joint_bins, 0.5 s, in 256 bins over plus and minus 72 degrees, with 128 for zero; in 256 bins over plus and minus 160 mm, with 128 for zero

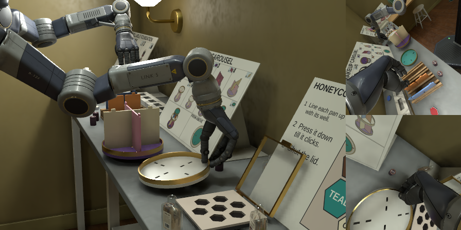R joints -8 59 38 52 -28 -87 -20, 626 -272 54, -36 1 -93, 93 -4 -36, 0, tips 15 39 124, 20 54 126, 4 53 125, -13 49 122, -28 51 109. L joints 60 78 -68 65 107 -100 -80, 491 338 177, 0 0 -100, -2 100 0, 16, tips 15 -31 124, 21 -62 125, 4 -62 125, -13 -63 122, -27 -65 109. Torso joints 555. Base. Camera 317 -1242 431, 21 94 -25, 98 -22 0

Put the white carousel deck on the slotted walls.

125 136 127 134 122 114 132 0 128 128 128 128 128 128 128 128 128 129 126 127 128 128 128 128 128 128 128 128 128 128 42 128 128 128 128 128 128 128 128 128 128 128 128 128 128 128 128 128 128 128
